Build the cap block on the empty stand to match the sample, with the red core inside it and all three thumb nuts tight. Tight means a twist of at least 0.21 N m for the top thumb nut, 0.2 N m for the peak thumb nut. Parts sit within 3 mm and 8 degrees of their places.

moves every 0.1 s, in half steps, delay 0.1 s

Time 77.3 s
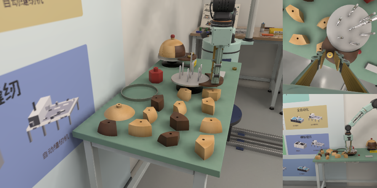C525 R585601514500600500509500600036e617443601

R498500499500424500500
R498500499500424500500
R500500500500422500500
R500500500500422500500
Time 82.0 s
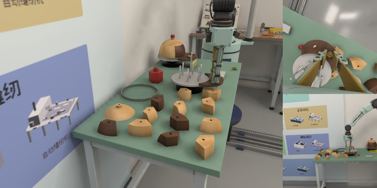C525 R585601514500600500482500402025e617443601

R498500499500582500500
R498500499500582500500
R498500499500580500500
R498500499500580500500
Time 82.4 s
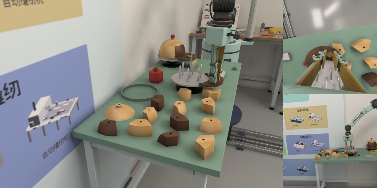C525 R585601514500600500428500430025e616443601

R498500499500580500500
R498500499500582500500
R497500497500582500500
R497500497500580500500
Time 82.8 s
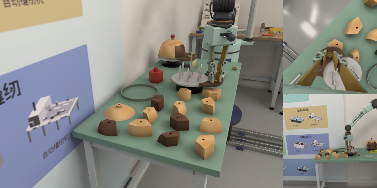C525 R585601514500600500401500485025e617443601

R497500497499580502500
R497500497499580502500
R497500497499582502500
R497500497500582500500
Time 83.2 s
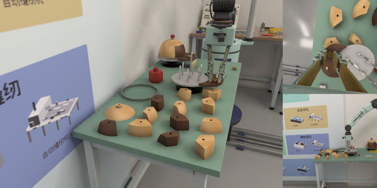C525 R585601514500600500410500544025e617443601

R497498497500580500500
R496498499499580502500
R496498499499580502500
R496498499499582502500
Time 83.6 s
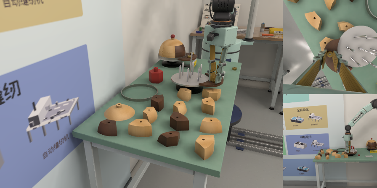C525 R585601514501600500453500588025e616443601

R496498499500582500500
R496498499500580500500
R496498499502580501500
R496498499500580503500
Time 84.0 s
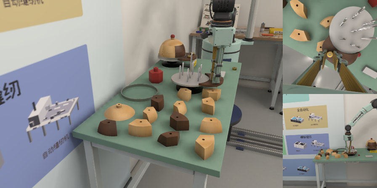C525 R585601514501600500513500599025e616443601

R496498499500580503500
R497498500500582500500
R497498500500582500500
R496498502500580500500
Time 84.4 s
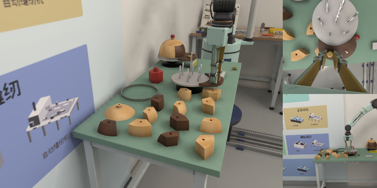C525 R585601514500600500568500573025e617443601

R496498502500580500500
R496498502500582500500
R497498500502580501500
R497498500502570501500
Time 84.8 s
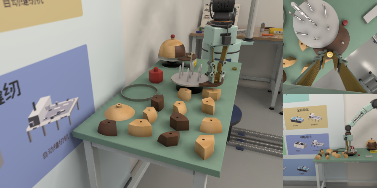C525 R585601514500600500598500520025e616443601

R497498500500540500500
hold
R497498500499502502500
hold
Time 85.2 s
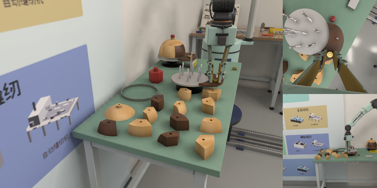C525 R585601514500600500599500488025e616443601

hold
R497498500500500500510
hold
hold
hold
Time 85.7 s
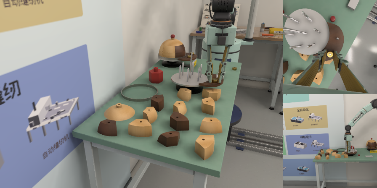C525 R585601514500600500599500488035e616443601

R500500500502498501500
R500502500502488501500
R502502501500470500500
R502502501500446500500
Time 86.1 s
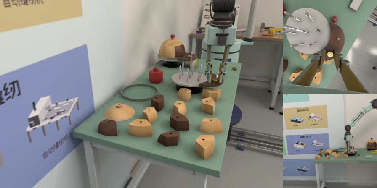C525 R585601514500600500600500495036e616443601

R500500500500428500500
R498500499500422500500
R500500500500422500500
R500500500500422500500
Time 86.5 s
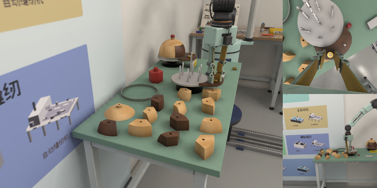C525 R585601514500600500588500547036e616443601

R500500500500420500500
R500500500500420500500
R500500500500420500500
R500500500500422500500
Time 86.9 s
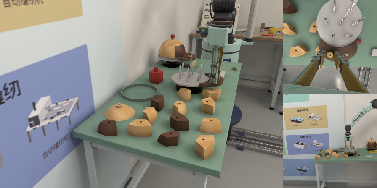C525 R585601514500600500544500590036e617443601

R500498500500422500500
R500500500500420500500
R500500500500422500500
R500500500500422500500
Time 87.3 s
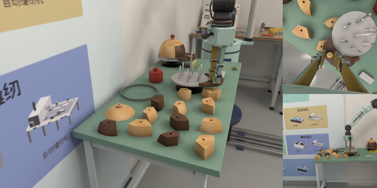C525 R585601514500600500484500599036e617443601

R500500500500420500500
R500500500500420500500
R500500500500422500500
R500500500500422500500
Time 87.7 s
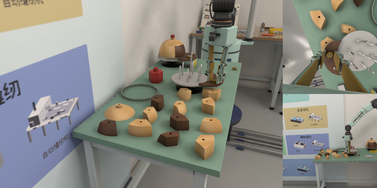C525 R585601514500600500430500571036e616443601

R500500500500422500500
R500500500502420501500
R500500500502422501500
R501502498500436500500
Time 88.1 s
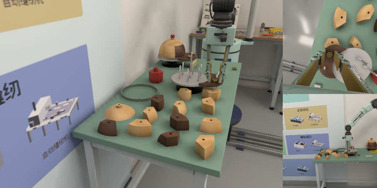C525 R585601514500600500402500517036e616443601

R500500500500468500500
hold
hold
R500500500500502500464
hold
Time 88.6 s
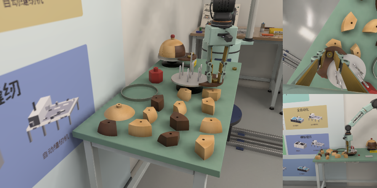C525 R585601514500600500400500496036e617443601

hold
hold
hold
hold
